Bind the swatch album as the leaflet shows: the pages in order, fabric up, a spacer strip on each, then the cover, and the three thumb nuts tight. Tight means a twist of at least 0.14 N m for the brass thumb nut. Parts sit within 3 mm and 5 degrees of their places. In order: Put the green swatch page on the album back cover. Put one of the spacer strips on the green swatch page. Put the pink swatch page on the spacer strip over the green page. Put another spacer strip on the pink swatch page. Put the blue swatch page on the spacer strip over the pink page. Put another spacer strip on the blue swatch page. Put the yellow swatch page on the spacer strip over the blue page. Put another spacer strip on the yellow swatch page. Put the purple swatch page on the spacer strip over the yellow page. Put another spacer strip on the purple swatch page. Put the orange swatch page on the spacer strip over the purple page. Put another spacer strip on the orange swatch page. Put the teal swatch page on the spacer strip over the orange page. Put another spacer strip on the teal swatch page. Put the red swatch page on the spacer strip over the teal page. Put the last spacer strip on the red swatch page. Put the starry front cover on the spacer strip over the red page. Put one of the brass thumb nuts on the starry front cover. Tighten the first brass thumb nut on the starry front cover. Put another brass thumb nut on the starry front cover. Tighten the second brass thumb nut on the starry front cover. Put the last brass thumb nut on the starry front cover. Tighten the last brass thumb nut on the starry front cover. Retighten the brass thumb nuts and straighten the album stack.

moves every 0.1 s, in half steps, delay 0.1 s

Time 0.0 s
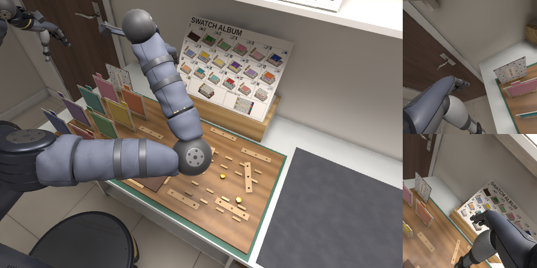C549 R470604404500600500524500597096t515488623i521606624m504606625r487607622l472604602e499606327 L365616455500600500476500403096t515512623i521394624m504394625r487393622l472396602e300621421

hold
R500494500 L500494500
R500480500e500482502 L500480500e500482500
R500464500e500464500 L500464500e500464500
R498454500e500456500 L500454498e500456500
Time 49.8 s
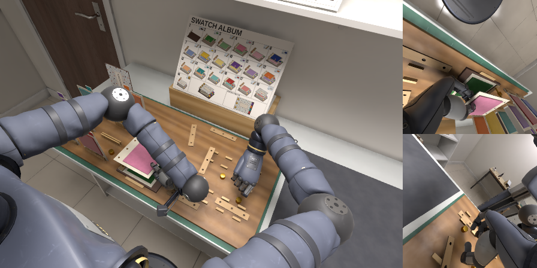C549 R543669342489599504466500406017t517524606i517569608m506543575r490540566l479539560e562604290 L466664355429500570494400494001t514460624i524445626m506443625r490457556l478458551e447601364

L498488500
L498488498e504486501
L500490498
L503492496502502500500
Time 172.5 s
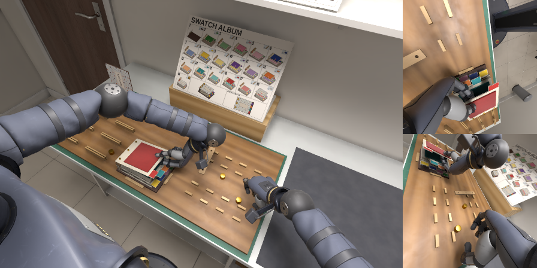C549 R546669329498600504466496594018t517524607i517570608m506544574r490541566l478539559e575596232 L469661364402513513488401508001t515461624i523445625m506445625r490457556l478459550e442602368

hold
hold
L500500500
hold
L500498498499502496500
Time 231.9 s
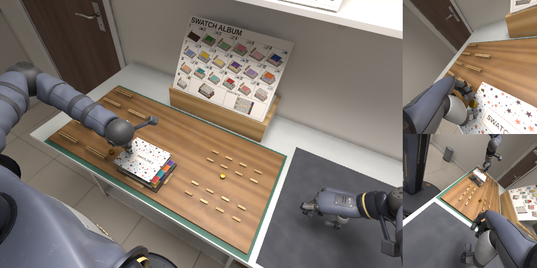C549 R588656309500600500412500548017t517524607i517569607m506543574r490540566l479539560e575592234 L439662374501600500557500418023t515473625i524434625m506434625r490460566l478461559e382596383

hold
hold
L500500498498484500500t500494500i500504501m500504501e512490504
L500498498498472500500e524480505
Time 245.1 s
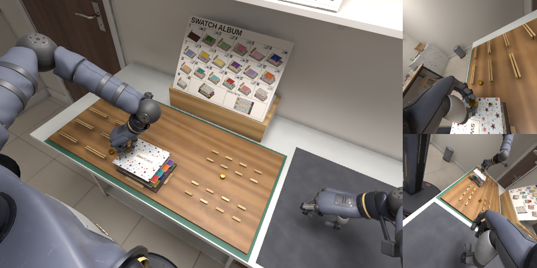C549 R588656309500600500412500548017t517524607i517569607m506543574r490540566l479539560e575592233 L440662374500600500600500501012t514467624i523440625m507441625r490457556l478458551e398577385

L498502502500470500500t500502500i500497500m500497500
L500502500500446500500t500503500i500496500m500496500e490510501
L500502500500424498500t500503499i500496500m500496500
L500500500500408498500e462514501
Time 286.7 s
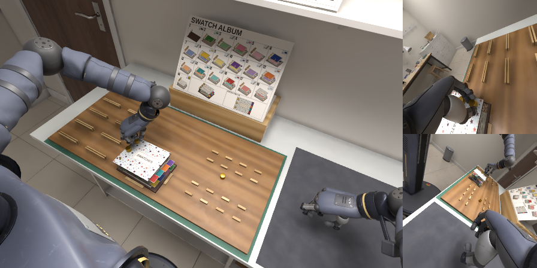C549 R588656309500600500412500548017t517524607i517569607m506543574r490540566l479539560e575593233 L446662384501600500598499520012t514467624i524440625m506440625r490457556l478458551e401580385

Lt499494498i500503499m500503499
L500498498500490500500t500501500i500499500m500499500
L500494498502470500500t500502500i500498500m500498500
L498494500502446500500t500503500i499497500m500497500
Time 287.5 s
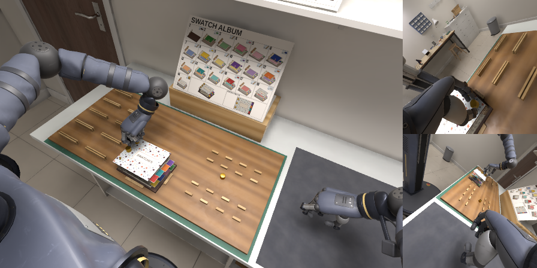C549 R588656309500600500412500548017t517524607i517569607m506543574r490540566l479539560e575593233 L445661384500600500566500575022t514472624i524435625m506435626r490457556l478458551e394584385

L498500500500396500500t501500500i500499500r500501505l500501504e428510494
L500498500500394498500r500501504l501503505e422502492
L500500500500394498500r500501507l501502506
L498500500500394498500e410500480
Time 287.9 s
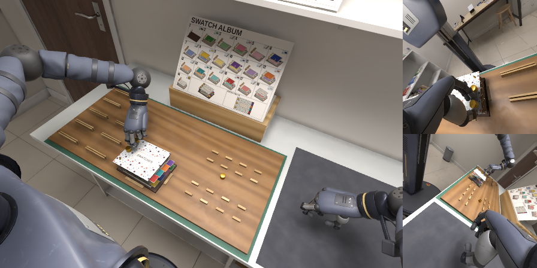C549 R588656309500600500412500548017t517524607i517569607m506543574r490540566l479539560e575593233 L446661384500600500503500600023t515472624i524434625m506434625r490459560l478460554e382585384

L498498500500394498500r500501504l500499503
L498498500500394498500r500500502l500500502e409490468
L498500498500396498500r500500501
L500500498502408498500
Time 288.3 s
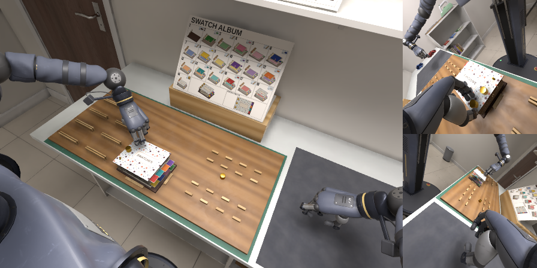C549 R588656309500600500412500548017t517524607i517569607m506543574r490540566l479539560e575592234 L445661384499600500430500572023t515472624i524434625m506434625r490460565l478461559e363584378

Re500500498 L500500498502422498500e455478476
L500500498502428500500
L500498498500436500500
L500498498500444498500
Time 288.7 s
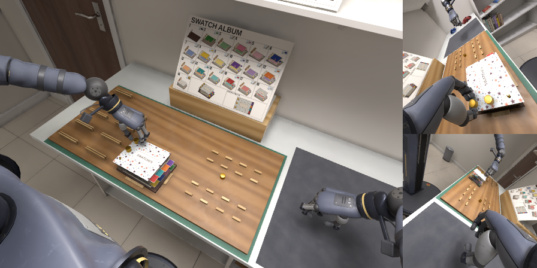C549 R588656309500600500412500548017t517524607i517569607m506543574r490540566l479539560e575592233 L445662384499600501401499517023t515472624i524434625m506434625r490460566l478461560e353579373

L500500498500448498500e481510489
L500500498498446500500e477536489
L500500500500440500500
L500500502502434500500
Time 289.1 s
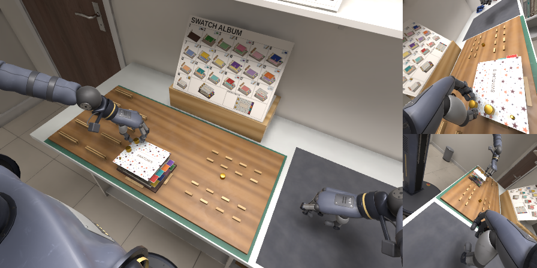C549 R588656309500600500412500548017t517524607i517569607m506543574r490540566l479539560e575592234 L445661383500600500403500476023t515472624i524434625m506434625r490460566l478461560e349581370

L502500502500428500500
L502498502500416500500
L502498502502404500500
L502500502502398500500e575528540
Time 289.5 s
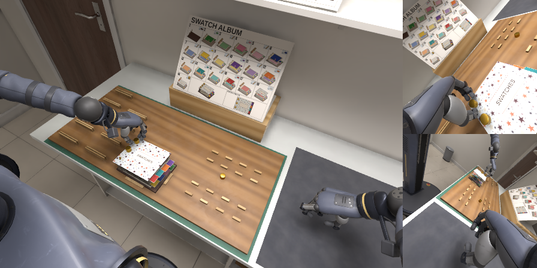C549 R588656309500600500412500548017t517524607i517569607m506543574r490540566l479539560e575591234 L445661384499600499429499429023t515472624i524434625m506434625r490460566l478461560e351588371

L502502500500396500500
L500500502500394502500
L500500500500394502500e601532530
L500502498500404502500
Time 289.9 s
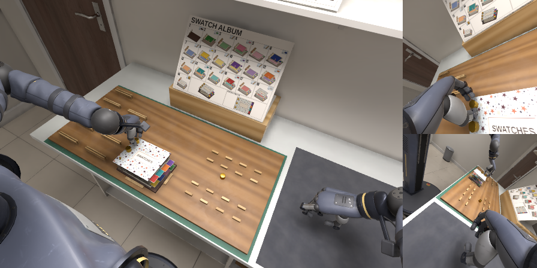C549 R588656309500600500412500548017t517524607i517569607m506543574r490540566l479539560e575592233 L445661384501600500499500400023t515472624i524434625m506434625r490460566l478461560e368595379

L500504498499420504500e581508515
L498506498499440504500e561490512
L498502500500460502500e539478509
L498500500500478502500
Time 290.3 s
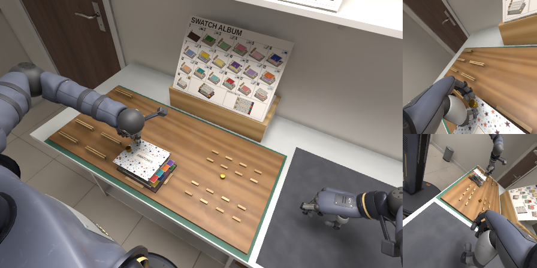C549 R588656309500600500412500548017t517524607i517569607m506543574r490540566l479539560e575592233 L445662384501600500556500417023t515472624i524434625m506434625r490460566l478461560e384597383

hold
L500500500
hold
L500500500498498500500t500497500i500503500m500504500
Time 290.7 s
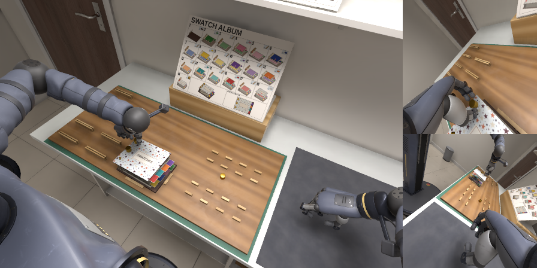C549 R588656309500600500412500548017t517524607i517569607m506543574r490540566l479539560e575592233 L445662384500600500564501423023t515472624i524434625m506434625r490460566l478461560e387596383

L500500500498486500500t500495500i500505500m500505500e510494501
L500502500500474500500m500505500
L500500500500484500500t500496500i500505500m500506500
L498500502500504500500t500501500i500505500m500506500
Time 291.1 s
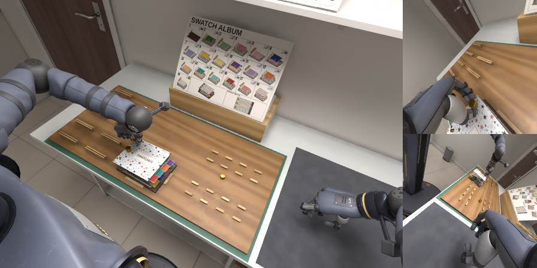C549 R588656309500600500412500548017t517524607i517569607m506543574r490540566l479539560e575592234 L445662384500600500571500430016t515469625i524438625m506438626r490460566l478461560e389595383

L498500502500532500500i500503500m500500499
L500500500500556500500t501492498i499501499m500503498l501500499e472476500
L500500500500580500500t501484495i499503498m500504497r500500497l501500497
L500500500500600500500t501482495i499505498m500506498
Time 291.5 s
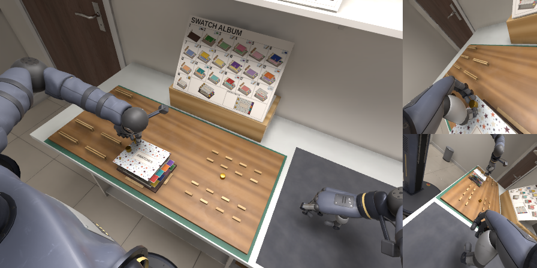C549 R588656309500600500412500548017t517524607i517569607m506543574r490540566l479539560e575592234 L445662384500600500549500413014t515469624i524440625m506441625r490460566l479461559e382591383

L500500500500610500500i499506498m499507497r500500497l501500497e406466481
L500500502498612498500t501483495i499507498r500500497l501500497
L500500502498612498500m500508497e392468461
L500500502500612498500t500483494m500507497r500500497l500500498
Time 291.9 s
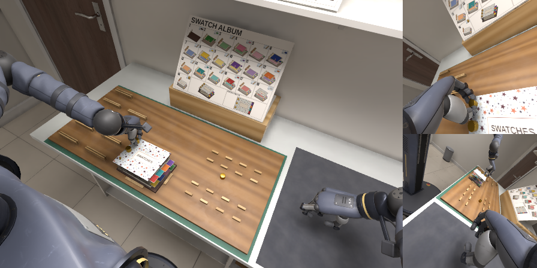C549 R588656309500600500412500548017t517524607i517569607m506543574r490540566l479539560e575592233 L445662384499600499470499405011t516467624i524441625m506441625r490460561l480461555e361585377

L500500500500602498500r500500497l500500498
L500500500500590498500e461472475
L502502500500578498500
L502500500500562498500r499499498l500499499
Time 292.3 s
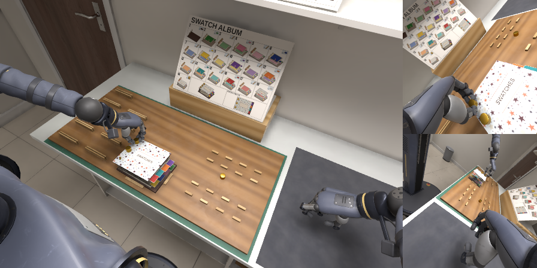C549 R588656309500600500412500548017t517524607i517569607m506543574r490540566l479539560e575592233 L445662384499600500418499443011t516467624i524441625m506441625r491460559l479461553e352580372

L502500500500548500500
L502500500500540500500t500485495l500499499
L502500500500538500500r500499499l500499499
L502500502500540500500t499484495e515486506
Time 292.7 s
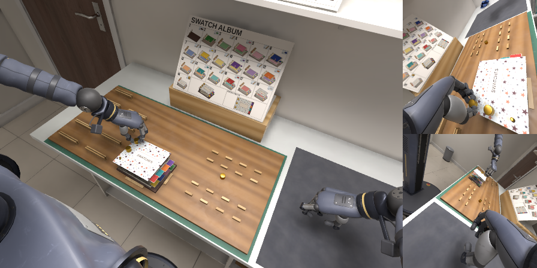C549 R588656309500600500412500548017t517524607i517569607m506543574r490540566l479539560e575592234 L445662384499600500402499479011t516467624i524441625m506441625r490459557l479460552e354573372

L502502502500544500500r500498499l500499499e496524501
L502502500500550500500e488554500
L502500500500554500500t499483494e496560503
L502500500498556500500e503554506
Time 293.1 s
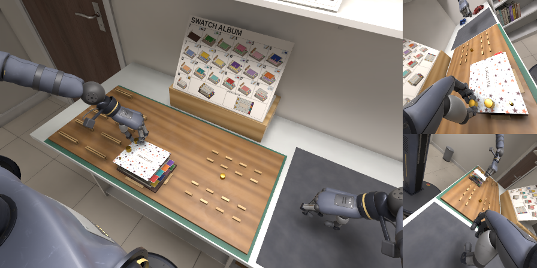C549 R588656309500600500412500548017t517524607i517569607m506543574r490540566l479539560e575592233 L445662384499600501401499511011t515468624i524441625m506441625r490457556l478459551e354576373

L500502500498568500500
L502502500500592500500
L502502500500608500500
L502500500500612502500
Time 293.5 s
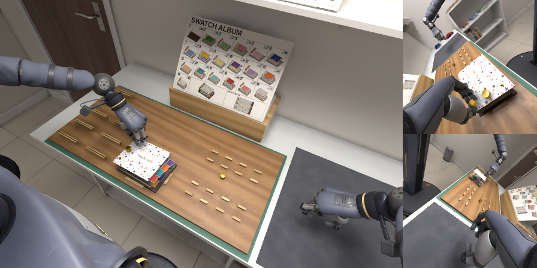C549 R588656309500600500412500548017t517524607i517569607m506543574r490540566l479539560e575592233 L445662384500600501420499560011t516467624i524441625m506441625r490457556l478459551e359585376

L500500498500614502500e595506531
L500500498500614502500
L500500498500614502500e594500519
L500500498500614502500e595488515
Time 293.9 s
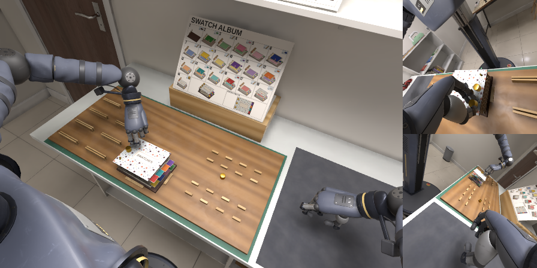C549 R588656309500600500412500548017t517524607i517569607m506543574r490540566l479539560e575592233 L445662384501600501491499600011t516467624i524441625m506441625r490457556l478459551e378587383

L500500498499614504500
L500500498501614504500e572482504
L498502498502614502500
L498502498502614502500
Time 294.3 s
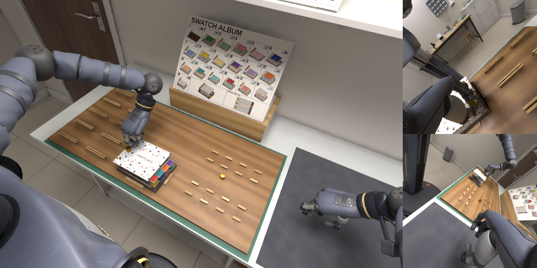C549 R588656309500600500412500548017t517524607i517569607m506543574r490540566l479539560e575593233 L445662384501600500568499573011t516467624i524441625m506441625r490457556l478459551e395584385

L498500498502588502500t498484494i498508497e524486499
Re498500498 L498500500500544502500
hold
L498500498502502502500
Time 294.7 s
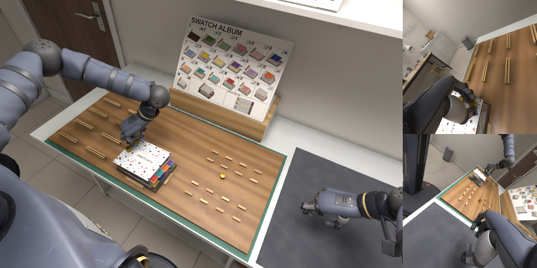C549 R588656309500600500412500548017t517524607i517569607m506543574r490540566l479539560e575592234 L445662384501600499598499521011t515467624i524441625m506441625r490457556l478459551e400581385

hold
hold
L498500498500504500500t499492498i499503499m500503499
Lt499500500i500501500m500501500
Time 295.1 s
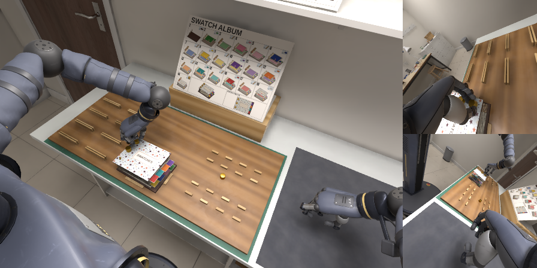C549 R588656309500600500412500548017t517524607i517569607m506543574r490540566l479539560e575592233 L445662384501600500598499520011t515467624i524441625m506441625r490457556l478459551e400582385

L498496500500490500500t500501500i500499500m500498500
L498494500500470500500t500502500i500497500m500497500e498498500
L498496500500446500500t500503500i500496500m500496500
L500496500500424500500
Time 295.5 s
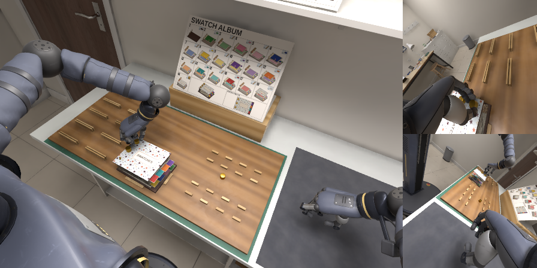C549 R588656309500600500412500548017t517524607i517569607m506543574r490540566l479539560e575593233 L445662384501600499596499529016t515470624i524440625m506439625r490457556l478459551e400582385

L500500500500408500500i500497500m500497500e471514502
L500502500500400500500r500501502l500501501
L500502500500396500500i499498500m500498500r500502506l501502505
L500500500500394500500r500501505l500501504e432510495
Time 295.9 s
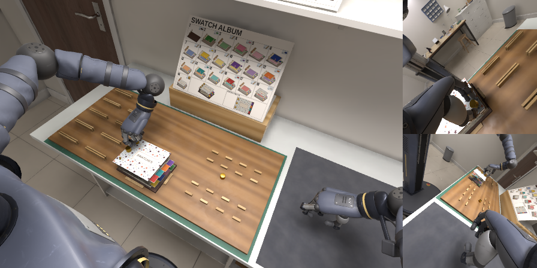C549 R588656309500600500412500548017t517524607i517569607m506543574r490540566l479539560e575593233 L446661384501600500559499581021t515472624i524436625m506435625r490457556l478459551e393584385

L500500500500394500500m501499500r500501503l501501506
L498498500500394498500r500502503e411502484
L498500500500394498500r500502503l501501504
L498500500500394498500r500501503l500500502e409492474
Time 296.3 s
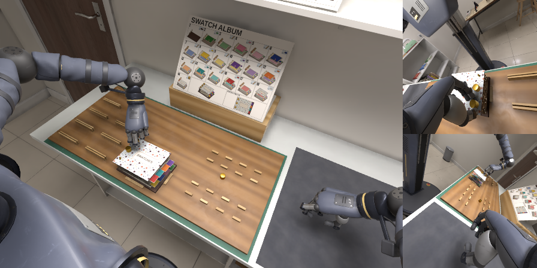C549 R588656309500600500412500548017t517524607i517569607m506543574r490540566l479539560e575592234 L446662384499600501483499599023t515472624i523434625m506434625r490460562l479461557e377586383

L498500500500394498500
L500498500502396498500r500499501e420484467
L500498498502408498500r500499501
L500498498502420498500r500499501e459474476
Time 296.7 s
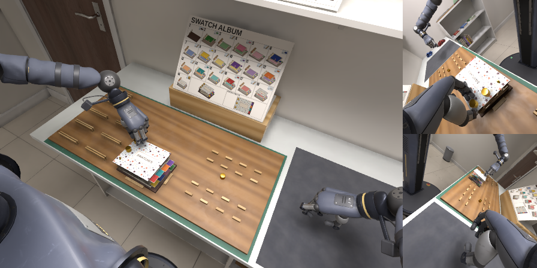C549 R588656309500600500412500548017t517524607i517569607m506543574r490540566l479539560e575592233 L445662384499600500418499557023t515472624i523434625m507434625r490461565l479461559e359584376

L500500498500428498500
L500500498500436498500
L500500498500444500500e483490490
L500498498500446500500e483512490
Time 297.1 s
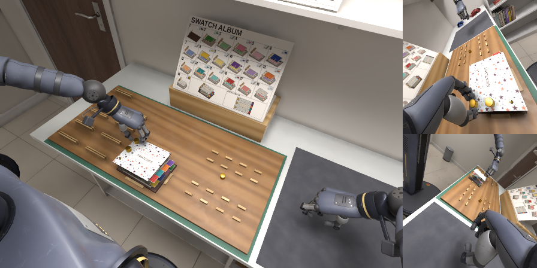C549 R588656309500600500412500548017t517524607i517569607m506543574r490540566l479539560e575592234 L445662384499600500400499505023t515472624i523434625m507434625r490460566l479461559e352579372

L500498500500444500500
L500498502500440500500
L500500502500436500500
L500500502500434500500
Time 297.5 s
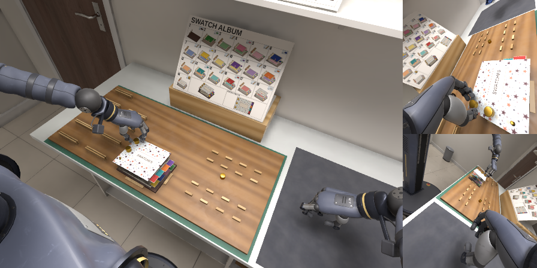C549 R588656309500600500412500548017t517524607i517569607m506543574r490540566l479539560e575592233 L445661384499600500407499464023t515472624i523434625m507434625r490460566l479461559e349582370

L502500502502422500500
L502500500502406500500
L502498500502398498500e572526538
L502498500500396500500
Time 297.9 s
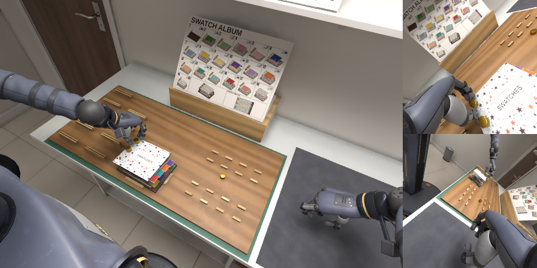C549 R588656309500600500412500548017t517524607i517569607m506543574r490540566l479539560e575592233 L445661384499600499442499418023t515472624i523434625m507434625r490460566l479461559e354589373

L502500500500394502500
L500502498500394502500e603534530
L500504498500404502500
L500506500499418504500e577522512
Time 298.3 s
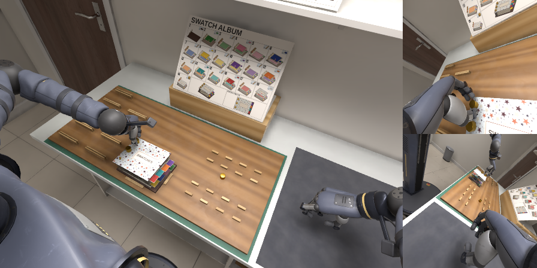C549 R588656309500600500412500548017t517524607i517569607m506543574r490540566l479539560e575592233 L445661384501600499517499401023t515472624i523434625m507434625r490460566l479461559e373595381

L498506498499438504500e559500510
L498502498500456502500e541488508
L498500500500476500500
hold
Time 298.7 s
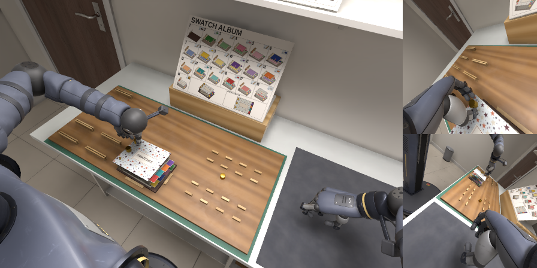C549 R588656309500600500412500548017t517524607i517569607m506543574r490540566l479539560e575592233 L445662384500600500563500422023t515472624i523434625m507434625r490460566l479461559e386597383

hold
hold
L500502500498484502500t500498500i500502500m500503500e518490502
L500500500498472502500t500495500i500504500m500505500
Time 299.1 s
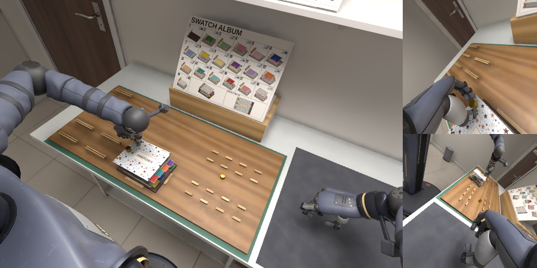C549 R588656309500600500412500548017t517524607i517569607m506543574r490540566l479539560e575592233 L445662384500600500564500423023t515472624i523434625m507434625r490460566l479461559e386597383

L502498500500484500500i500504500m500505500
L500500500500506500500t500496500i500505500m500505500
L498500500500534500500t501501500i500505500m500505500
L498500500500558500500i500505500m500500499
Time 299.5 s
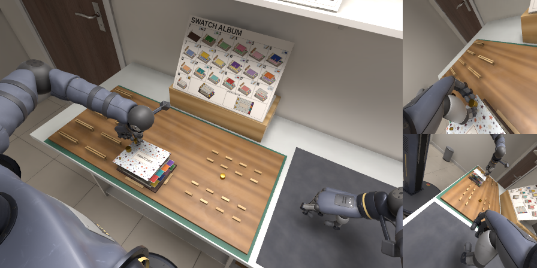C549 R588656309500600500412500548017t517524607i517569607m506543574r490540566l479539560e575592233 L445662384500600499571500429015t514469625i523439625m507439626r490460566l479461559e388596383

L500500500500584500500t500494499i500501500m500502499e448466497
L500500500500602500500t500486496i499503498m499504498r500500498l500500498
L500500500500610500500t500480494i499506497m499507497r500500497l501500497
L498500500500612498500m499507497e393466470
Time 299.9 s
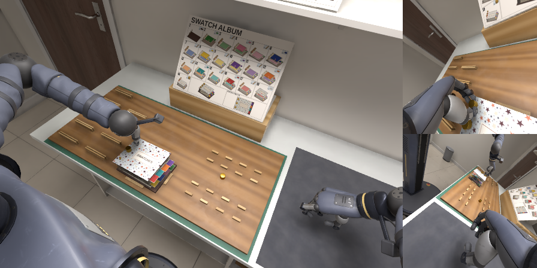C549 R588656309500600500412500548017t517524607i517569607m506543574r490540566l479539560e575592233 L445662384499600499520500402013t516469625i524441626m506440625r490460565l478461559e377590382

L498500500500612498500i499507498m500508497r500500497l501499497
L498500502500610498500r500500497
Re500498500 L500500502500600498500l500500498e430474462
L500500500498590500500r500500497l500500498
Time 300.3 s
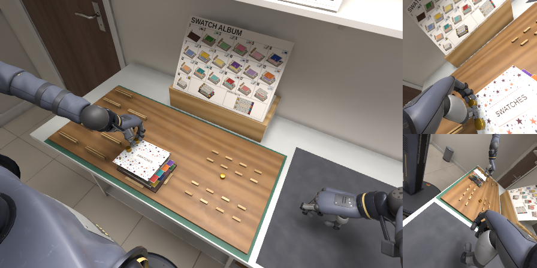C549 R588656309500600500412500548017t517524607i517569607m506543574r490540566l479539560e575592233 L445662384498600500441499419011t516467624i524441625m506440625r490460561l479460555e357584375

L500500502498578500500
L500500502498558498500t499484494r500499497l500499498
L500500500500544498500e510462503
L500500500500540498500
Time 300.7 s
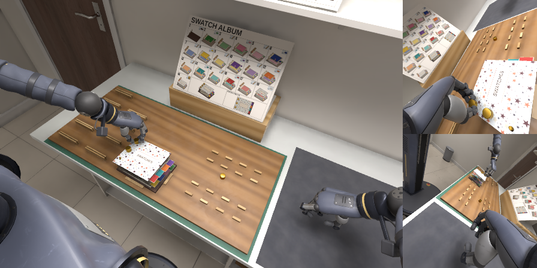C549 R588656309500600500412500548017t517524607i517569607m506543574r490540566l479539560e575592233 L445662384499600500407499465011t516467624i524441625m506440625r490460558l479460553e352577372

L500500502500538500500r499499499l500499499
L500500502500538500500e515486506
L500500502500542500500e496526501
L500502502500548500500r500499499l500500499e488552500
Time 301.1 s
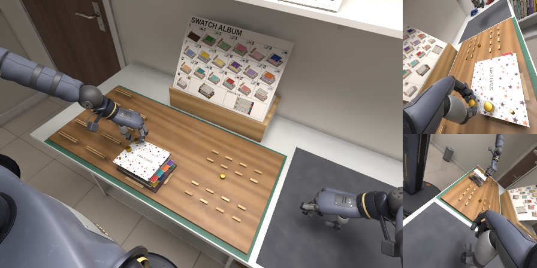C549 R588656309500600500412500548017t517524607i517569607m506543574r490540566l479539560e575592233 L445662384499600501400499493011t515467624i524441625m506440625r490458557l478459552e356570373

L500500500500552500500e490560501
L500500500500554500500e499560504
L500500500500564500500
L500500500500586500500
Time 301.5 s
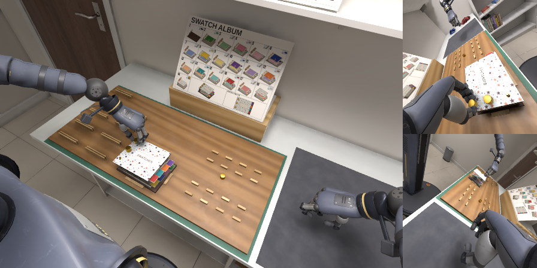C549 R588656309500600500412500548017t517524607i517569607m506543574r490540566l479539560e575592233 L445662384499600501405499530011t515467624i524441625m506440625r490458556l478458551e354581373

L502502500500604500500
L502500500498612500500
L502500500498614502500e598510533
L500500498500614502500
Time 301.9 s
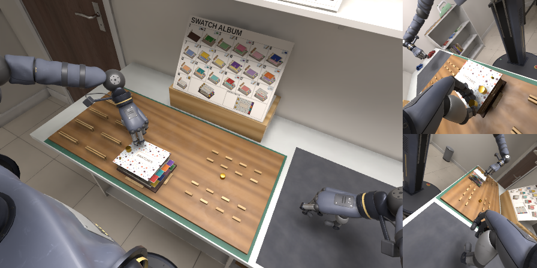C549 R588656309500600500412500548017t517524607i517569607m506543574r490540566l479539560e575592233 L445662384501600501447500585011t515467624i524441625m506440625r490458556l478459551e367587379

L500500498502614502500e596500521
Re500498500 L500500498500614502500t498484494r500499500e593492514
L500500498500614502500e587480510
L500502498502612502500
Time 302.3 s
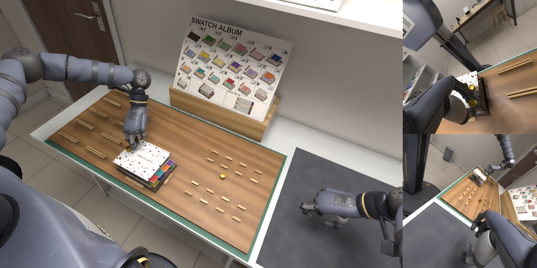C549 R588656309500600500412500548017t517524607i517569607m506543574r490540566l479539560e575593233 L445662384502600500529499596011t515467624i524441625m506440625r490457556l478459551e386587384

L500500498502612502500e558486502
L500500498502614502500
L498500498502598502500
L498500498502554502500
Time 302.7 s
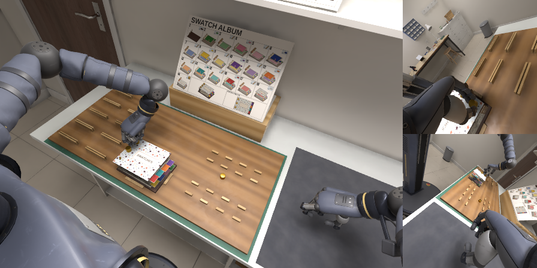C549 R588656309500600500412500548017t517524607i517569607m506543574r490540566l479539560e575592233 L445662384502600499590499543011t514467624i524441625m506440625r490457556l478459551e399583385

hold
hold
L498500498500504502500t499486496m500507497
Lt500494499i499503499m500503499
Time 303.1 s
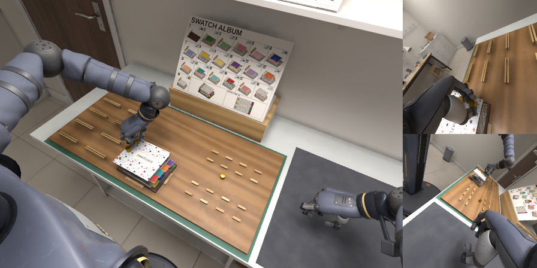C549 R588656309500600500412500548017t517524607i517569607m506543574r490540566l479539560e575592233 L445662384501600499598499521011t514467624i524441625m506440625r490457556l478459551e400582385

L498498498502490500500t500501500i500499500m500499500e500498500
L498496500502470500500t500502500i500498500m500498500
L498496500502446500500t500503500i500497500m500497500
Re500502500 L498498500500424500500t500503500i500496500m500496500e480510501
